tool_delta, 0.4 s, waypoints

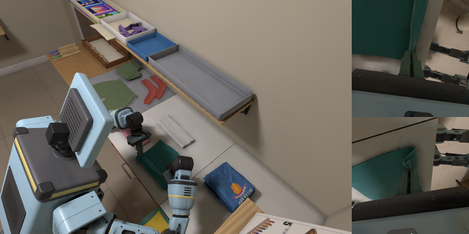R -16 998 447, -37 93 8, -72 -22 -66, 4. L -168 1005 603, 11 90 -43, -72 -22 -66, 4. Base. Camera 1831, 3 75 66, 100 -3 0

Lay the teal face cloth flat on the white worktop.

R504471511485499504497 L496475508486502492497 B500500500
